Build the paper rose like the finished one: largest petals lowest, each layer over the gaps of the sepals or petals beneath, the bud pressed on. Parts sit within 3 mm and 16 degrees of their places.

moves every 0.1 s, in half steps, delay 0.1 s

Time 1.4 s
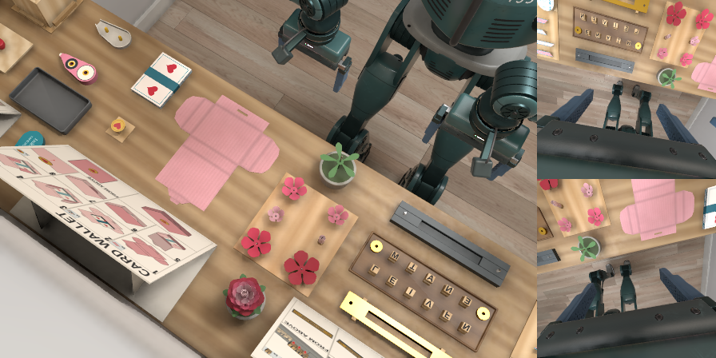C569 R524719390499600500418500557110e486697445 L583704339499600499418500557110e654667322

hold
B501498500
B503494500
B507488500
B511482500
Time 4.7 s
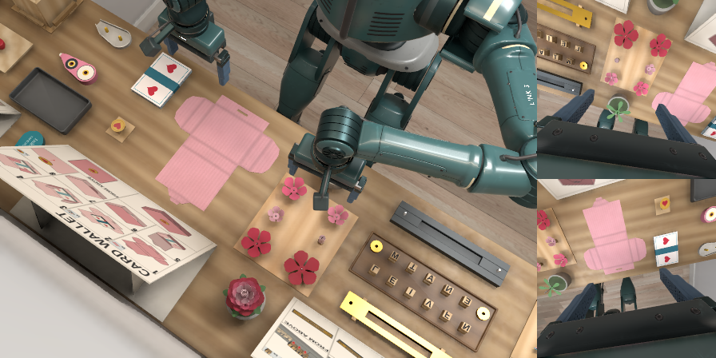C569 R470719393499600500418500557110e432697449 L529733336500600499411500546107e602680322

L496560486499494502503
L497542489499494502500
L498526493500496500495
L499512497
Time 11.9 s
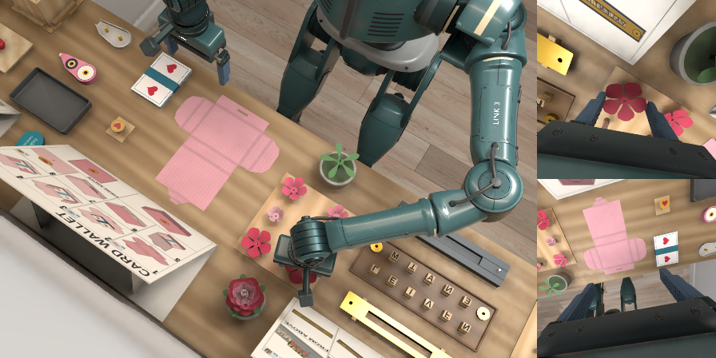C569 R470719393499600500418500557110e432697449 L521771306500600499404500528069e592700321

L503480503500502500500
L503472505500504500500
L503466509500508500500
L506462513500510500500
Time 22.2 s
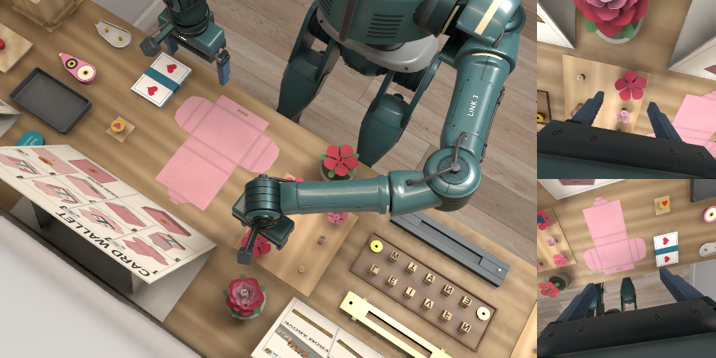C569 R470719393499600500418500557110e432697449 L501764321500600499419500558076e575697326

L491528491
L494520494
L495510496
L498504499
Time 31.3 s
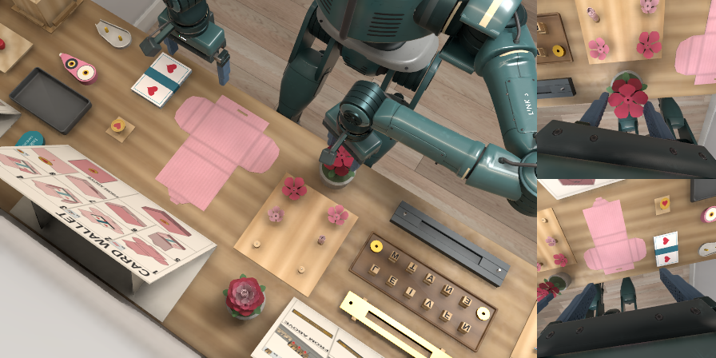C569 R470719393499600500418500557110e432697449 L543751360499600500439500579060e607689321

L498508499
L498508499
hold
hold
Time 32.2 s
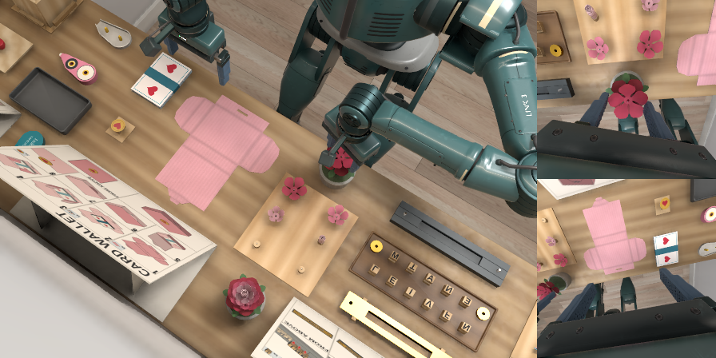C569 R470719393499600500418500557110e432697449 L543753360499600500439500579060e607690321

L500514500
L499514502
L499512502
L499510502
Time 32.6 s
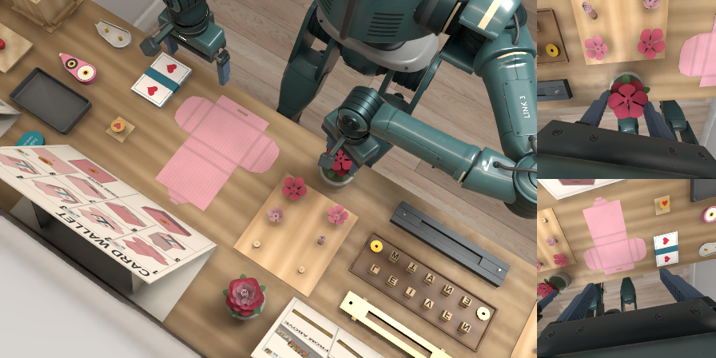C569 R470719393499600500418500557110e432697449 L543756360499600500439500579060e606692321

L500506500
L500504500
hold
hold
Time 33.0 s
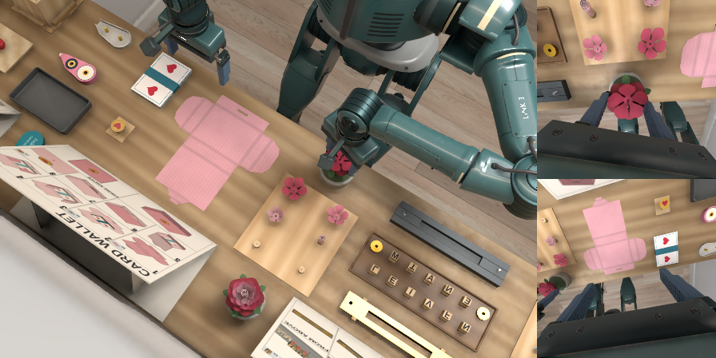C569 R470719393499600500418500557110e432697449 L543757360499600500439500579060e606692321

L500502500500500500514
L500502500500500500507
L502502501
hold
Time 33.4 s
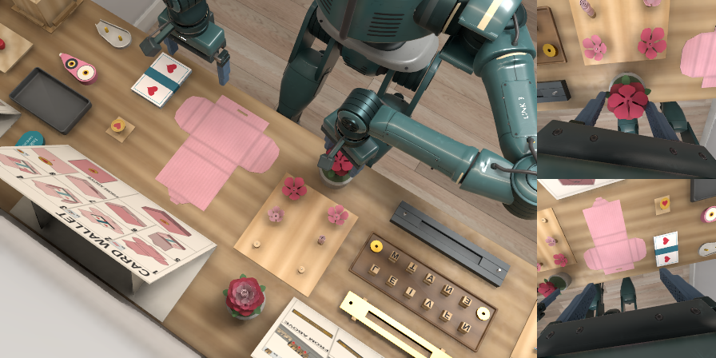C569 R470719393499600500418500557110e432697449 L543757360499600500439500579067e606693321

hold
hold
L500496500
L498490499
L498482499
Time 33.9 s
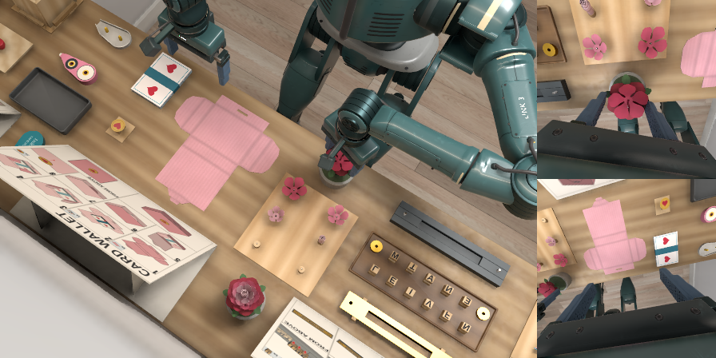C569 R470719393499600500418500557110e432697449 L543757360499600500439500579067e607693321

L498476499
L494470498
L487468496
L472476489500502500500
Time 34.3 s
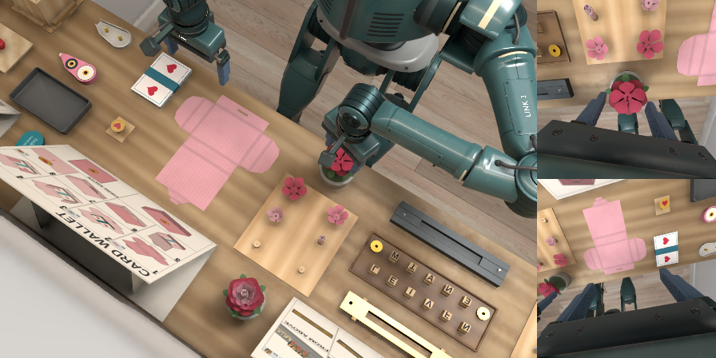C569 R470719393499600500418500557110e432697449 L543753360499600500439500579067e606690321

L459488484e468486502
L449498481500502500500
L446504480
L446508478500504500500
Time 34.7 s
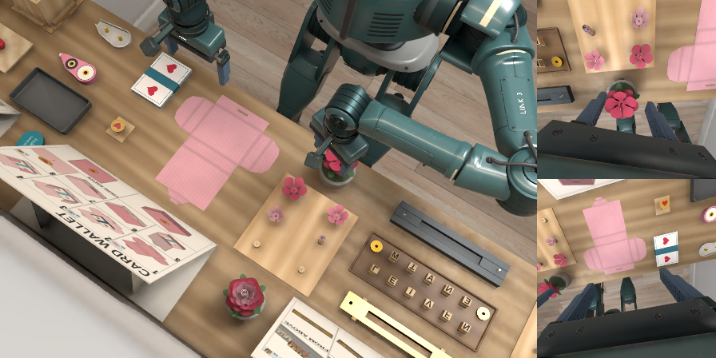C569 R470719393499600500418500557110e432697449 L535749357499600500440500580067e601688321

L450512479
L454524480
L460536482499502502503
L468544487
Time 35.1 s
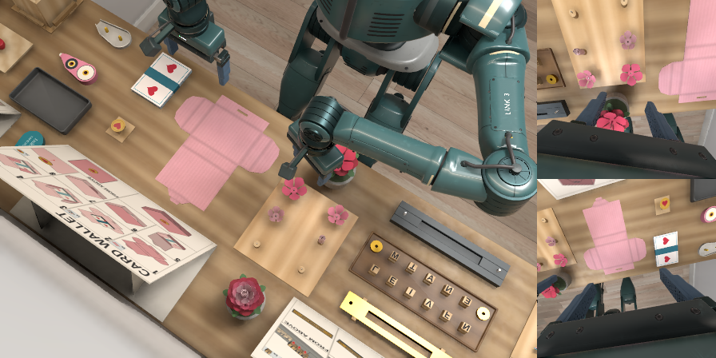C569 R470719393499600500418500557110e432697449 L525752352499600500441500581067e592690321

L476546490500502500497
L485542493
L491538497
L496534499499498502497
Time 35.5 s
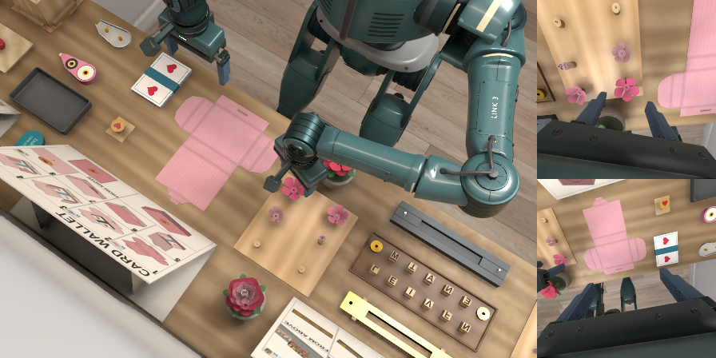C569 R470719393499600500418500557110e432697449 L519761350500600500443500582067e588695322

L498528499
L498520499
L499514502
hold
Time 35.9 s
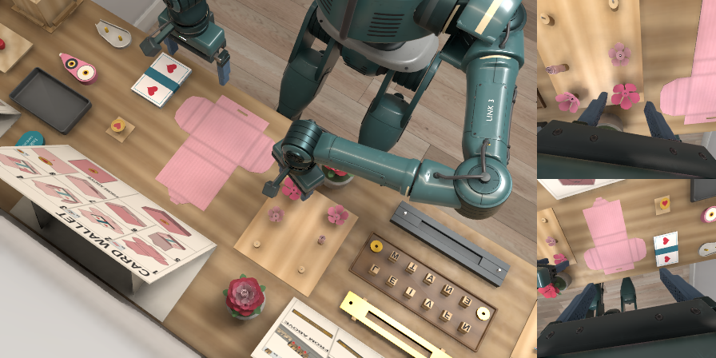C569 R470719393499600500418500557110e432697449 L519767350499600500442499581064e587698322

hold
L500500500500502500504
hold
L500500500500500500497
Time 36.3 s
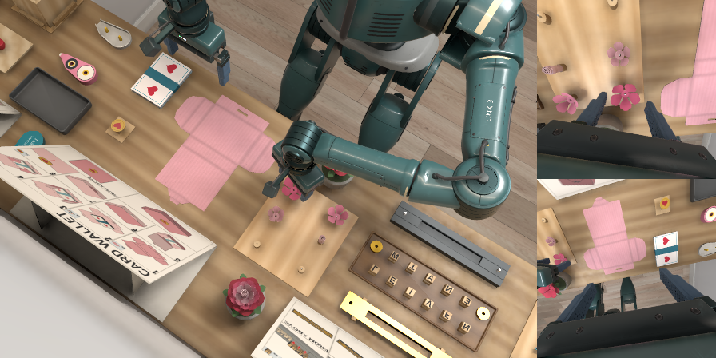C569 R470719393499600500418500557110e432697449 L519768350499600500442499582069e587698322

hold
hold
L499502497
L499506497500500500497
L501512498500500500509
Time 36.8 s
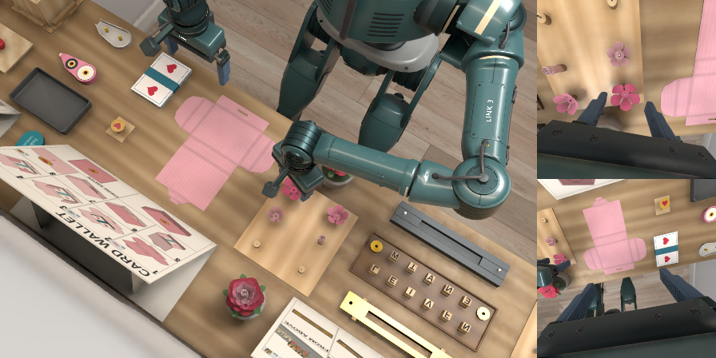C569 R470719393499600500418500557110e432697449 L519768350499600500442499582066e587698322

L500514500
L500514500500500500497
L498514499
L500512500500500500497
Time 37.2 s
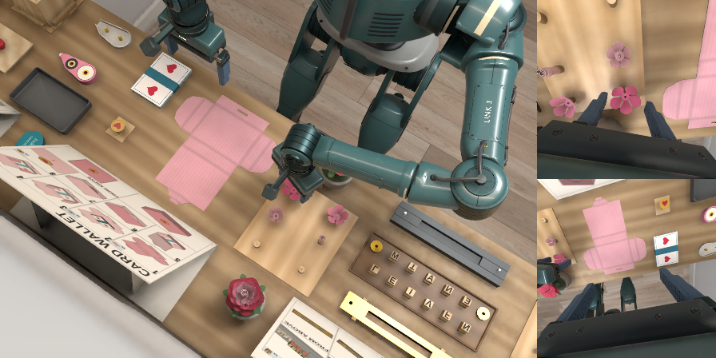C569 R470719393499600500418500557110e432697449 L519771350499600500442499582062e587700322

L500508500
hold
hold
hold
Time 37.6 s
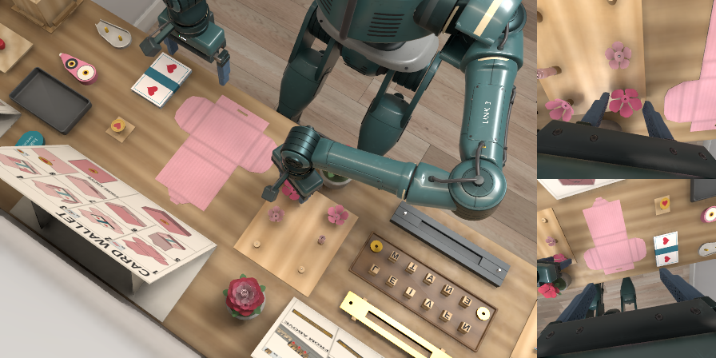C569 R470719393499600500418500557110e432697449 L518773350499600500442499582059e587701323

hold
L499500502500500500497
L499500502500500500509
L500500500500500500497
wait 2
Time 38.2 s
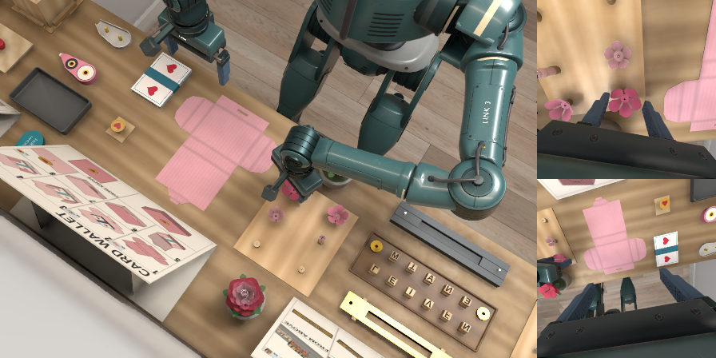C569 R470719393499600500418500557110e432697449 L518773350499600500442499582054e586701323

L500500500500500500497
hold
hold
L500500500500500500496
L500500500500500500509
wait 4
L500498500
L500496500
L500492500
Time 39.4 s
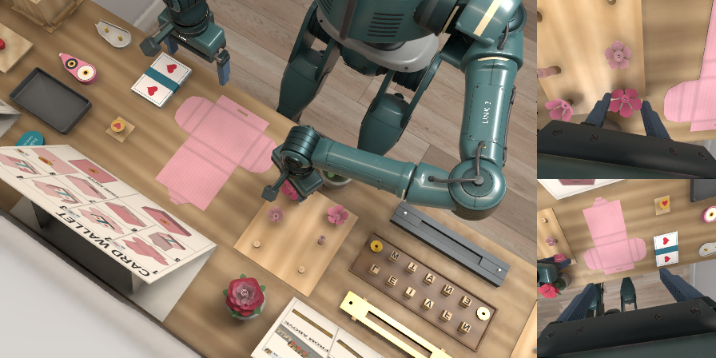C569 R470719393499600500418500557110e432697449 L518772350499600500442499582052e586701323

L500488500
L500484500
L500484500
L500486500
